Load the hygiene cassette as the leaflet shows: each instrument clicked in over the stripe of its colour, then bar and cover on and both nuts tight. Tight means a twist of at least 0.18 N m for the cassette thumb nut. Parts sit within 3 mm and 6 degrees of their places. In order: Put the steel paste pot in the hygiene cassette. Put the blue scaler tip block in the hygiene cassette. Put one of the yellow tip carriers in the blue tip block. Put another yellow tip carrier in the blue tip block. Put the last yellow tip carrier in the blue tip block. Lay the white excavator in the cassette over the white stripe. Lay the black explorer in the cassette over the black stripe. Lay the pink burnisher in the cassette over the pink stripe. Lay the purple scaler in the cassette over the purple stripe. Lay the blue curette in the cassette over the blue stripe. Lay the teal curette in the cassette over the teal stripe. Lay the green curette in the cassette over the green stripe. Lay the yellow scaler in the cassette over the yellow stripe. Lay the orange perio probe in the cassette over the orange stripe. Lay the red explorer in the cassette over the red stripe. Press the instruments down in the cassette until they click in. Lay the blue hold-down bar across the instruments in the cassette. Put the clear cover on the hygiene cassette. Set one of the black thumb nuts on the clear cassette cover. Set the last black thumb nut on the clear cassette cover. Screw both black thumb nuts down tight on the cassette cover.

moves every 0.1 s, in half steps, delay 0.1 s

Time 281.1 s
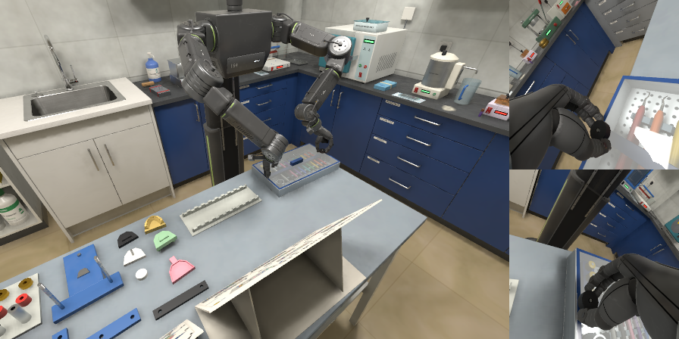C537 R516647446500600500497500600023t512520605i520554606m505556606r492534556l482533550e466556435 L580647487500600500400500496021t513479604i520445605m505446605r492466555l482467550e591555532

R498500501500540500500t502517496i499493498m500491497r500500497l501500498 L498500501500540500500t502477492i498511496m500512495r500500497e510482509
R499500503500564500500t503523492i498489496m500488495 L500500500500564500500l501500498
R499500503500590500500t503523492 L498500501500590500500r500500498l501500498e530480543
R499500503500610500500t503523492i498489496m500488495r500500498l501500498 L498500501501612502500m499510496r500500498e542504584
R499498503500622500500r500500498 L498502501499624503500i499510497r500500498l500500498e547522617
